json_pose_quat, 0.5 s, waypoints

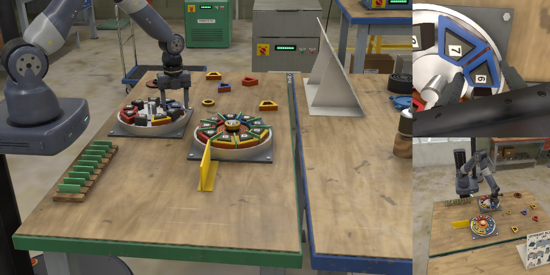R 422 288 54, 0 0 -100, 94 34 0, 66. Base. Camera 754 -1169 641, -14 89 -43, 99 14 -3
{"arm": {"position": [0.422, 0.288, 0.054], "rotation": [0.001, 0.573, 0.820, 0.002], "gripper": 0.066}, "base": [0.000, 0.000, 0.000]}

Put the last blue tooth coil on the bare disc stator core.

{"arm": {"position": [0.421, 0.288, 0.107], "rotation": [0.002, 0.573, 0.820, 0.003]}}
